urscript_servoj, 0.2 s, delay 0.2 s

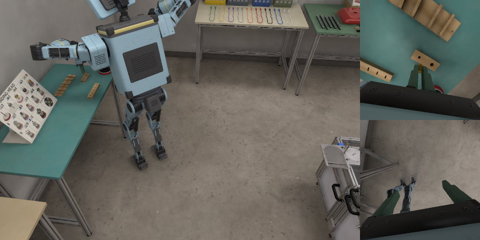R joints -13 118 19 135 98 -63 54, 329 -331 993, 0 1 -100, 0 -100 -1, 110. L joints 116 64 -119 128 -101 71 -48, 358 293 903, 0 1 -100, 92 -39 0, 10. Torso joints 470. Base. Camera -1572 639 2107, 61 -38 -70, -55 -84 -2
servoj([-0.2211, 2.0515, 0.3283, 2.3515, 1.7114, -1.0986, 0.9510]) # right
rq_move(0) # right
servoj([2.0235, 1.1188, -2.0770, 2.2326, -1.7682, 1.2386, -0.8393]) # left
rq_move(233) # left
set_torso([0.470])
set_base([0.000, 0.000, 0.0000])

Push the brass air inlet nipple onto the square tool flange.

servoj([-0.2192, 2.0510, 0.3281, 2.3524, 1.7115, -1.0995, 0.9515]) # right
servoj([2.1510, 0.9457, -1.9671, 2.2943, -1.5730, 1.3401, -0.5966]) # left
rq_move(254) # left
